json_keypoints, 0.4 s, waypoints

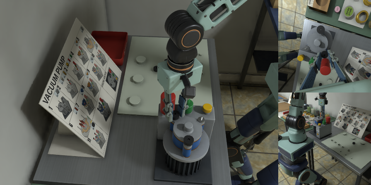R 468 103 210, 0 -1 -100, 93 36 0, 27. Base. Camera 602 641 873, -4 -68 -73, -100 9 -2
{"arm": {"points": [467.7, 103.9, 329.8, 445.8, 94.8, 209.8, 489.5, 111.5, 209.7]}, "base": [0.0, 0.0, 0.000]}

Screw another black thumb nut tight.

{"arm": {"points": [467.6, 103.8, 327.9, 458.3, 107.0, 207.9, 476.8, 99.4, 207.9]}, "base": [0.3, 0.0, 0.000]}
